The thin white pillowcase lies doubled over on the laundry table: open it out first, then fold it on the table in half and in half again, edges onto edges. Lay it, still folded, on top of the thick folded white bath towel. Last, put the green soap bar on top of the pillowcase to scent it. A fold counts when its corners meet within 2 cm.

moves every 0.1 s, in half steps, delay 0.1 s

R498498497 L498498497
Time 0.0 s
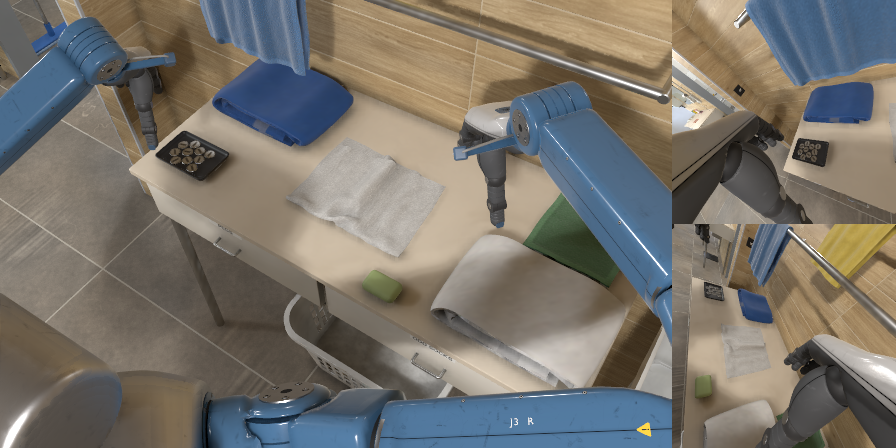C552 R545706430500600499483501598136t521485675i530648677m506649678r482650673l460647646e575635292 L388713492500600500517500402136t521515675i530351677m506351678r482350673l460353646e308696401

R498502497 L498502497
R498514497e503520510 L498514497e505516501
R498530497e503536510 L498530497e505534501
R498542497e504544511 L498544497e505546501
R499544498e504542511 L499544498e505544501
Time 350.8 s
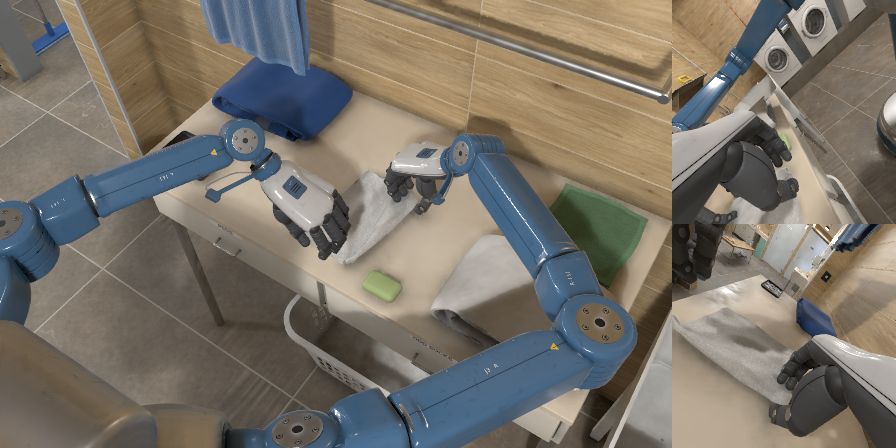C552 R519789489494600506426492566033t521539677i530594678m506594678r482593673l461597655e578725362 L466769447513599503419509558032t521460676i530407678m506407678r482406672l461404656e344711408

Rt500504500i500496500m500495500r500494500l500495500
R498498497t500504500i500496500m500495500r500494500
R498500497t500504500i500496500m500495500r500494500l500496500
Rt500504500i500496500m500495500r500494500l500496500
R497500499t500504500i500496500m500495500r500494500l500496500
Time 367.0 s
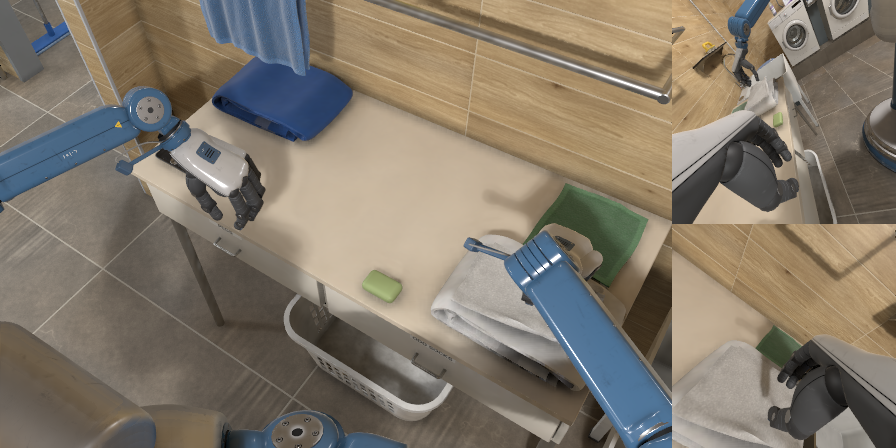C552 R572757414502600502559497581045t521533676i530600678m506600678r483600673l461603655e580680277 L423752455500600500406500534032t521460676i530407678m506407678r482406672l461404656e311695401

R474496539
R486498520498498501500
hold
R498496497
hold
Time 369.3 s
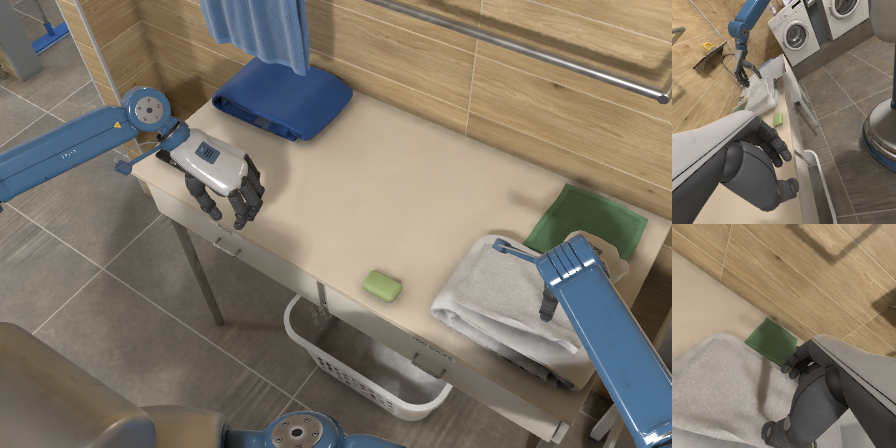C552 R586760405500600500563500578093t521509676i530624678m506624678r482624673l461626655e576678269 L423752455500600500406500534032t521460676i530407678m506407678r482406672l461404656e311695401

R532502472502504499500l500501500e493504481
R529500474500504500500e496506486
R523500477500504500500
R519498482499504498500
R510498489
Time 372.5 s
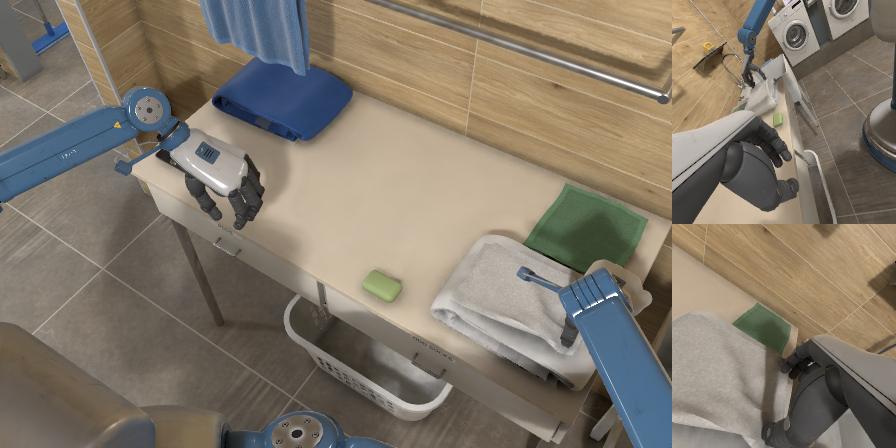C552 R595771399500600500566500575094t521509676i530624678m506624678r482624673l461628655e575680266 L423752455500600500406500534032t521460676i530407678m506407678r482406672l461404656e311695401

R498498497502500499500
R498502497503500498500
R498502497503500498500
hold
Ri500500499
Rt500499500
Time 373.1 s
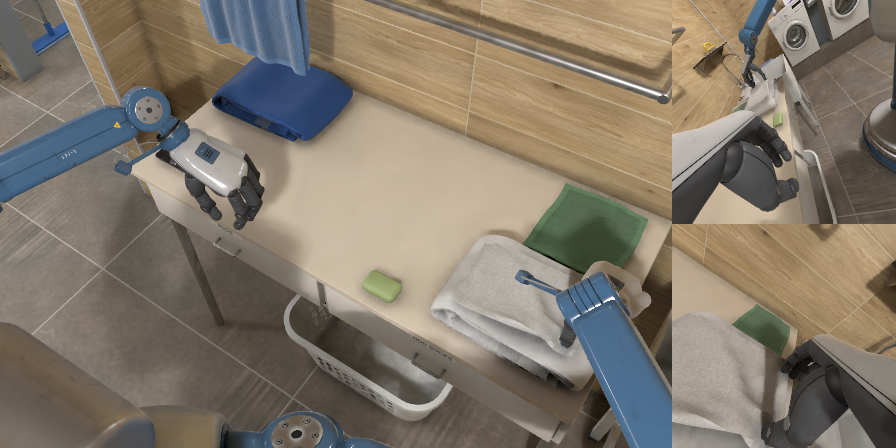C552 R595771399501600502566498575093t521509676i530624678m506624678r482624673l461628655e575681265 L423752455500600500406500534032t521460676i530407678m506407678r482406672l461404656e311695401

hold
hold
Ri500500501
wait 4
R498502497
R499502498499498498500
Rt500499501
R499500498
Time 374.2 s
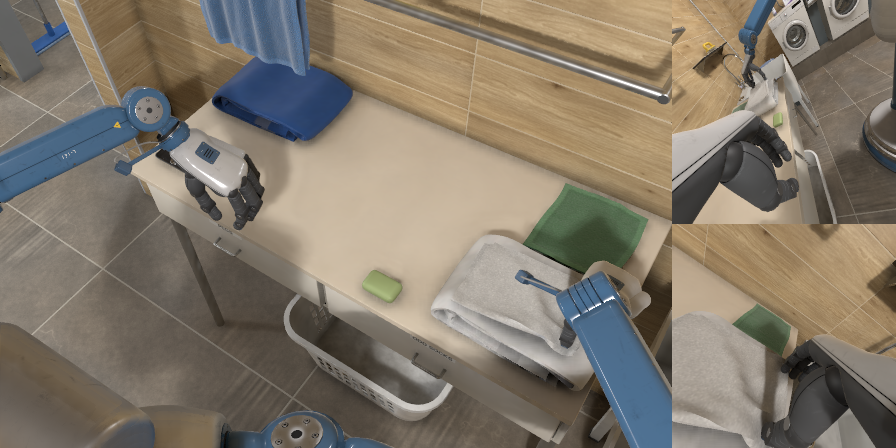C552 R595771399501600501565498576094t521509676i530624678m506624678r482624673l461628655e575680266 L423752455500600501406500534032t521460676i530407678m506407678r482406672l461404656e311695401

R500500496
Rt500499500l500499500
Rt500503500i500498500m500499500r500496500l500496500
Rt500507500i500496500m500498500r500495500l500495500
Rt500510500i500495500m500497500l499499499
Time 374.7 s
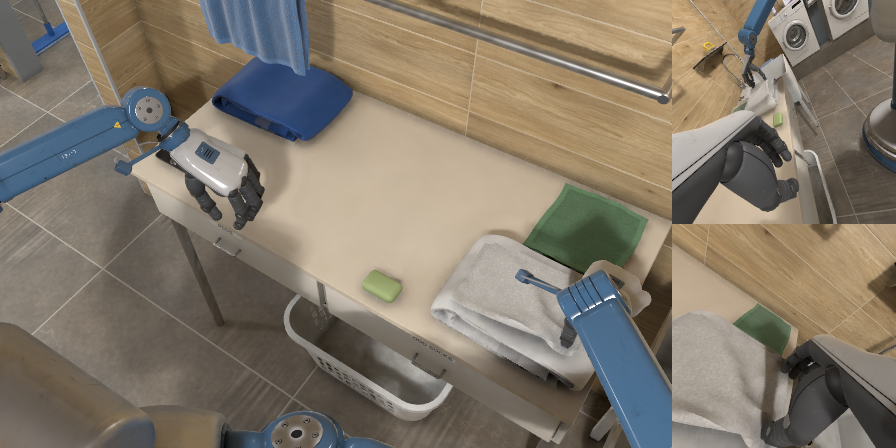C552 R595771399501600501565499576092t522510677i530623678m506623678r482622673l462621657e575680266 L423752455500600500406500534032t521460676i530407678m506407678r482406672l461404656e311695401

Rt500508500m500497500r500497500l499502498
Rt500505500m500497500r500497500l499502498
Rt500503500r500496500l499499498
R500502500498502501500t500499500i500502500m500501500r500501500l499502499
R502502503t500492500i500508500m500508500r500510500l500509499
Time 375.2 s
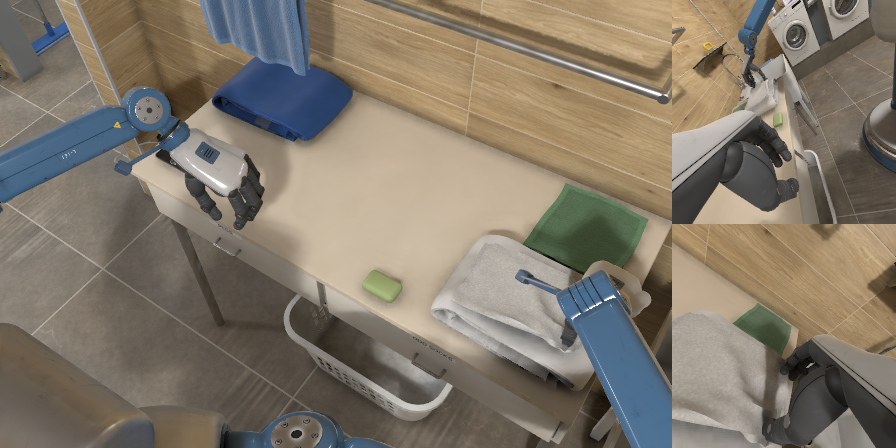C552 R595771399501600500565499576084t522514677i530619678m506619678r483617673l461619655e575680266 L423752455500600500406500534032t521460676i530407678m506407678r482406672l461404656e311695401

R505502504498500501500t500487500i500513500m500513500r500516500l501511498
R504500502500500500500t500488500i500513500m500511500r500514500l500512497
R504500502t500489499i500511499
R504500502t500493499i500509499
R504500502i500507499
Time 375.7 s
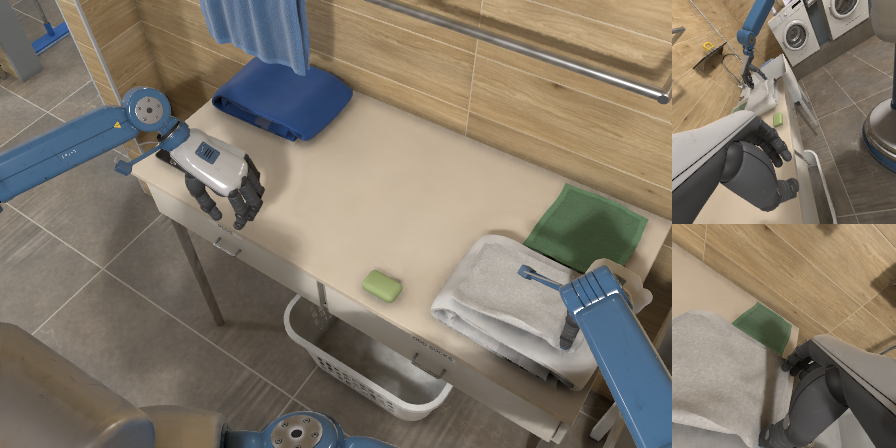C552 R596772400500600499566500575112t521499677i530632678m506633678r482634673l461635652e576680268 L423752455500600500406500534032t521460676i530407678m506407678r482406672l461404656e311695401

R501498502t500501500i500505499
R500498500t500503501i501500500m500499500r500498500l500499500
Rt500508501i500495501m500498500r500494500l500496501
R499498498t500509501i500493501l500496502
Rt500508501m500498500
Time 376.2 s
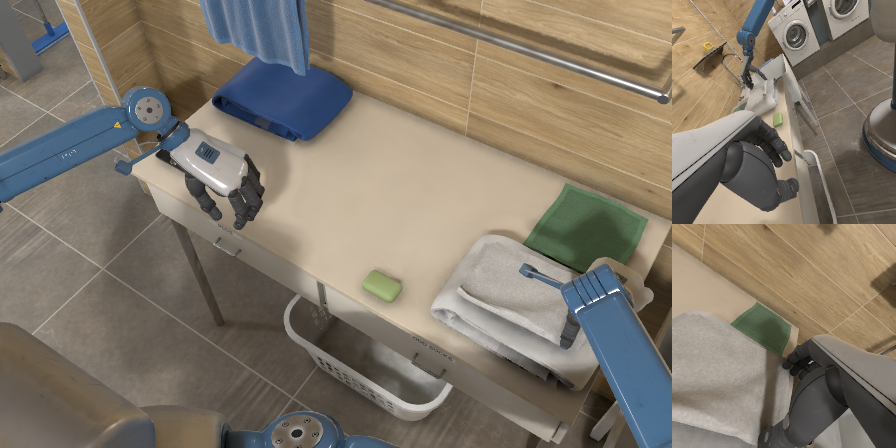C552 R597772401500600500566500575110t521501677i530634678m506632678r482630673l461632653e576680268 L423752455500600500406500534032t521460676i530407678m506407678r482406672l461404656e311695401

Ri500495500m500498500r500498500l500498501
Rt500501500i500497500r500498500
Rt500498499i500498500l500499501
hold
Rr500499500l500498501
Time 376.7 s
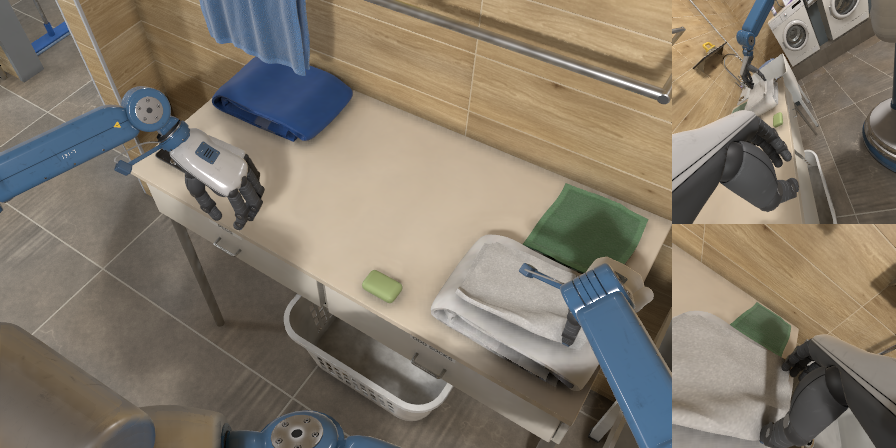C552 R597772401500600500566500575104t521505677i530630678m506630678r483627673l461629654e576680268 L423752455500600500406500534032t521460676i530407678m506407678r482406672l461404656e311695401

Rm500499500r500498500
R499494498t500499500l500499500
R498480497
R496464498r500499500
R482450506
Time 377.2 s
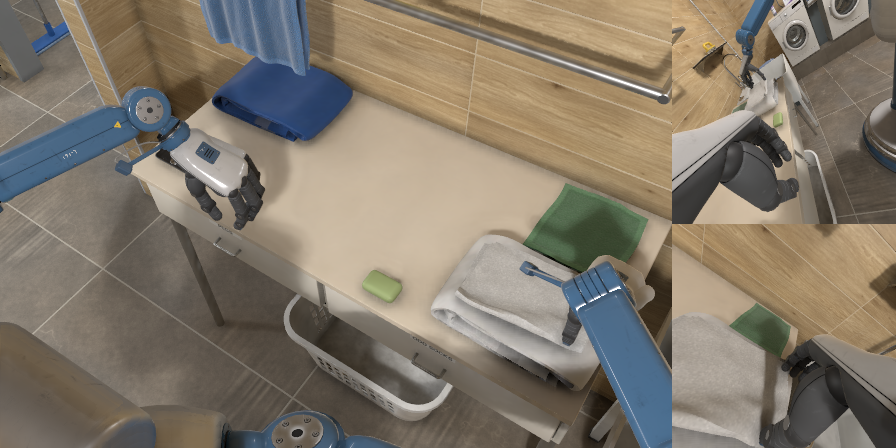C552 R597768401500600500566500575105t521503677i530629678m506629678r483625673l461627655e576679268 L423752455500600500406500534032t521460676i530407678m506407678r482406672l461404656e311695401

R467446515500496500500t500497500i500504500m500504500r500509500l500507498
R448458526500494500500
R434474534498494501500l500506498
R425482538498492501500l500503499e522514545
R425482538501492502500
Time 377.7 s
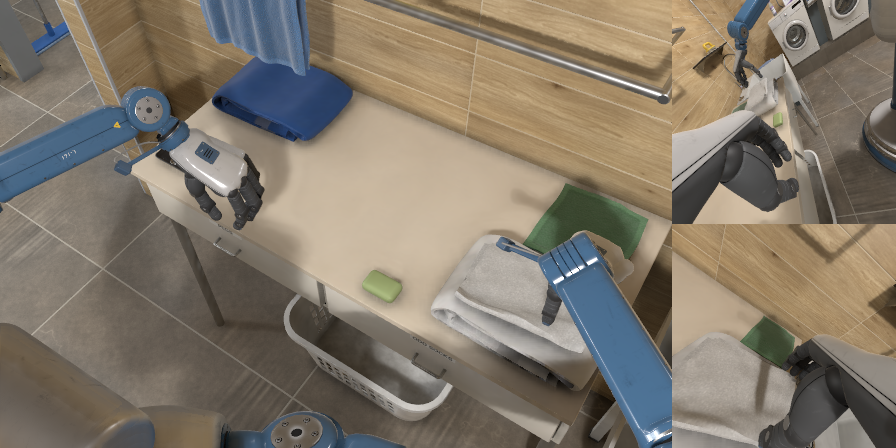C552 R582759409500600499562500578111t521500677i530633678m506633678r483633673l460635652e578679274 L423752455500600500406500534032t521460676i530407678m506407678r482406672l461404656e311695401

R428482536501492502500
R432482534500494500500
R442486528500494500500
R457488521
R477492512
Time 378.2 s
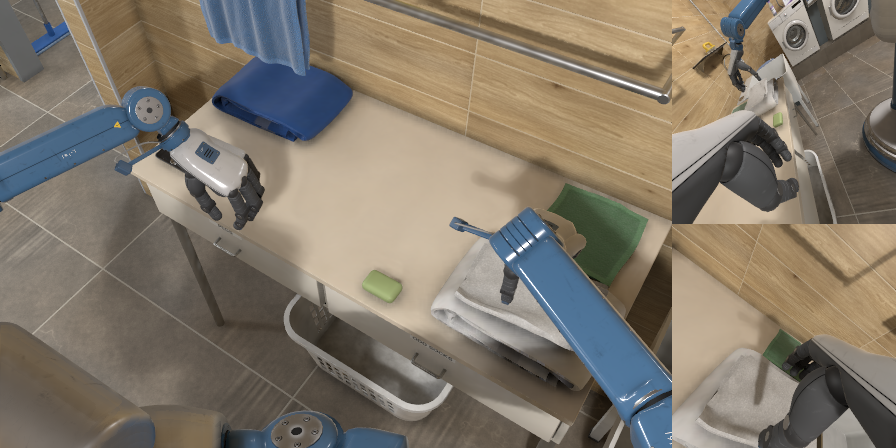C552 R566755418500600500559500581111t521500677i530633678m506633678r483633673l461635652e582681285 L423752455500600500406500534032t521460676i530407678m506407678r482406672l461404656e311695401

R491496501501498502500
hold
hold
R499498498
hold
